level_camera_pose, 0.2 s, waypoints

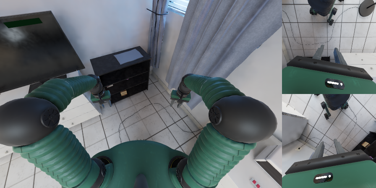R 249 613 333, 0 100 0, -97 0 24, 40. L -253 614 330, -1 100 0, -97 -1 -25, 41. Base. Head 0 54. Camera 1584, 0 82 58, 100 0 0
R562653333500600500403500524040 L437654333499600500403499475041 B500500500 E500500

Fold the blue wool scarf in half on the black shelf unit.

L436653332500600500403500474041 B540493503
